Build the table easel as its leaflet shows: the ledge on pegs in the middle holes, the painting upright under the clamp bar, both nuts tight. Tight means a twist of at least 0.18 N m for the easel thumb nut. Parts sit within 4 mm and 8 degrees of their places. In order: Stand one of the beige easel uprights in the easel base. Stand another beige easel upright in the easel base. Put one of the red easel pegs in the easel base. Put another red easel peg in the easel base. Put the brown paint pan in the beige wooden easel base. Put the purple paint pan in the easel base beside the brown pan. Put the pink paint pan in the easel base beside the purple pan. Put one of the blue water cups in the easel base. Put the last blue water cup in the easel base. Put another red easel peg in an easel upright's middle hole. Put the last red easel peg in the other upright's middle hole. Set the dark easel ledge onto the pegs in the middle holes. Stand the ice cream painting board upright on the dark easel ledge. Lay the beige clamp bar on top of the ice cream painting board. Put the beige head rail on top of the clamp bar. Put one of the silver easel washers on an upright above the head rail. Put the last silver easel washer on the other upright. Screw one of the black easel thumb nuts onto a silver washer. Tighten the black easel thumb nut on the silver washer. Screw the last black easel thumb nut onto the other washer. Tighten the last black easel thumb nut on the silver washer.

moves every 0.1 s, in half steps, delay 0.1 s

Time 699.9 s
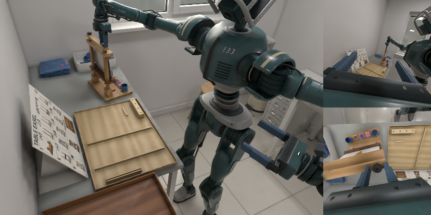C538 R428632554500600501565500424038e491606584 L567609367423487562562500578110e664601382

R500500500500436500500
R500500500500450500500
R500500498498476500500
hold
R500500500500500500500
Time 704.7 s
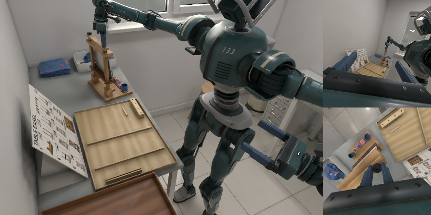C538 R429632554501600500497500400024e491607584 L567609367423487562562500578110e664601382

R500500500502582500500
R498500500502584500500
R498500500500584500500
R500500500500582500500
R500500500500582500500
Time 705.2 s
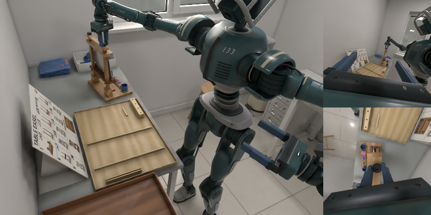C538 R430632554501600499429500429024e490607584 L567609367423487562562500578110e664601382

R500500500500582500500
R500500500500582500500
R500500500500582500500
R500500500500582500500
R500500500500582500500
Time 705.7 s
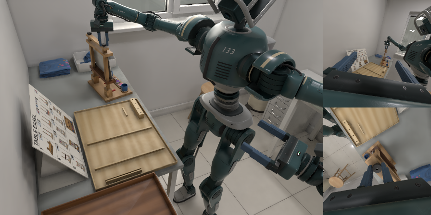C538 R430632553500600499401500489024e490608583 L567609367423487562562500578110e664601382

R500500500502582500500
R500500500502566500500
R500500500500534500500
hold
hold
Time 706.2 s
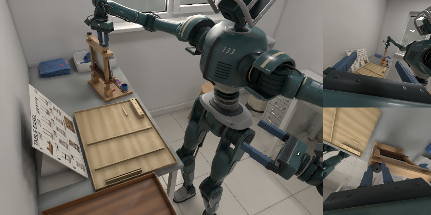C538 R430632553500600499408500540024e490608583 L567609367423487562562500578110e664601382

R500500500500498500514
hold
hold
hold
hold
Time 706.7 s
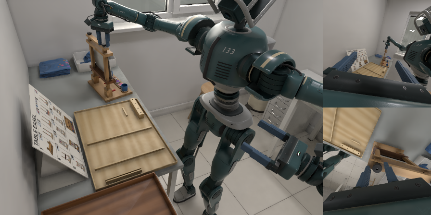C538 R430632553500600499408500539038e490608583 L567609367423487562562500578110e664601382

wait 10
Re504486506
Re508478510
Re508478510
Re506482508
hold
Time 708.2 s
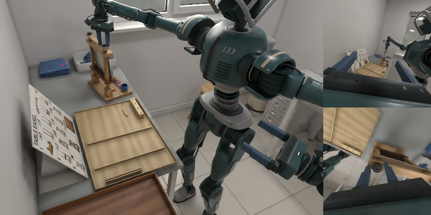C538 R430632553500600499408500539038e491604585 L567609367423487562562500578110e664601382

Re504484506 Le500500498
hold
hold
hold
hold
hold
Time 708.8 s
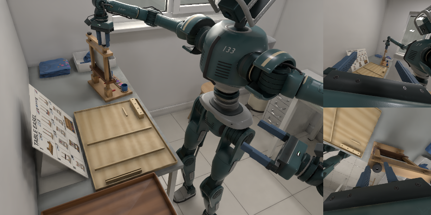C538 R430632553500600499408500539038e492602585 L567609367423487562562500578110e664601382

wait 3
R500500500500500500496
hold
R500500500500500500496
hold
R500500500500500500496
hold
